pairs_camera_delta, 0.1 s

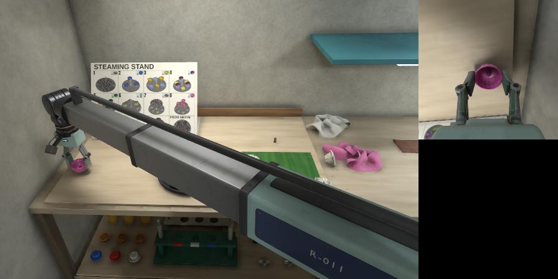R -440 81 1016, 3 84 55, -99 -7 15, 52. Base. Camera 1456, -3 -84 -55

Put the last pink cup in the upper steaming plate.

position x=+36 y=-22 z=-20 grip=-4 | base forward=+0 left=+0 turn_left=+0.0
